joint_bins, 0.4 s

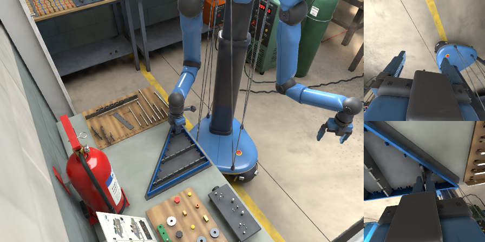R joints 5 -14 116 0 -102 45, 346 -242 38, 0 0 -100, -77 -64 0, 13. L joints 48 8 106 0 -114 -48, 343 503 111, 0 0 -100, 0 -100 0, 94. Torso joints 676. Base. Camera 1222 -51 1154, -64 -12 -76, -17 99 -2

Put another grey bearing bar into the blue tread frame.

154 138 139 128 107 132 34 128 128 128 128 128 128 255 128 128 128 128
